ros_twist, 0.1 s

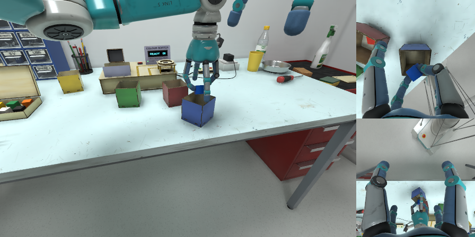R 416 43 285, 0 0 -100, 0 100 0, 126, tips 0 -73 123, 72 0 123, 0 72 123, -72 0 123. L 561 220 110, 0 0 -100, 61 -79 0, 19, tips 0 15 122, 76 0 122, 0 -18 122, -76 0 122. Camera 153 46 292, 71 43 -55, 52 -85 0

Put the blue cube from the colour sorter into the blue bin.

right_twist: {linear: {x: 0.000, y: 0.000, z: 0.000}, angular: {x: 0.00, y: 0.00, z: 0.00}}
right_gripper: {position: 0.126}
right_thumb: {thumb_x: 0.000, thumb_y: 0.000, thumb_z: 0.000}
right_index: {index_x: 0.000, index_y: 0.000, index_z: 0.000}
right_middle: {middle_x: 0.000, middle_y: 0.000, middle_z: 0.000}
right_ring: {ring_x: 0.000, ring_y: 0.000, ring_z: 0.000}
left_twist: {linear: {x: -0.001, y: 0.004, z: -0.127}, angular: {x: 0.00, y: 0.00, z: 0.00}}
left_gripper: {position: 0.004}
left_thumb: {thumb_x: 0.000, thumb_y: 0.000, thumb_z: 0.000}
left_index: {index_x: 0.000, index_y: 0.000, index_z: 0.000}
left_middle: {middle_x: 0.000, middle_y: 0.000, middle_z: 0.000}
left_ring: {ring_x: 0.000, ring_y: 0.000, ring_z: 0.000}
